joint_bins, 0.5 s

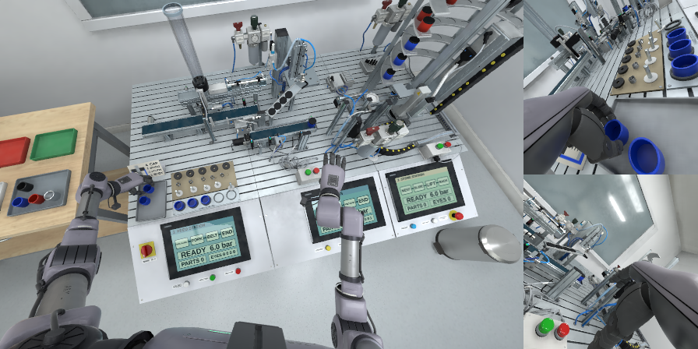R joints -9 6 115 164 35 -167, 523 -217 211, 56 -21 -80, 82 -2 57, 96, tips 15 -12 123, 26 105 124, 5 106 125, -16 106 122, -40 102 103. L joints 12 44 48 86 -57 -78, 411 586 35, 2 -2 -100, -86 51 -3, 33, tips 15 -24 124, 23 -72 125, 5 -71 125, -11 -40 63, -27 -38 57. Torso joints 599. Base. Camera 216 6 886, 36 4 -93, 11 -99 0

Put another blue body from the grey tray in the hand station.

128 129 128 128 128 128 255 128 128 128 128 128 128 128 128 128 128 128 128 128 128 128 73 144 227 114 150 206 46 128 127 128 128 129 128 128 129 128 128 128 124 128 128 125 128 128 128 128
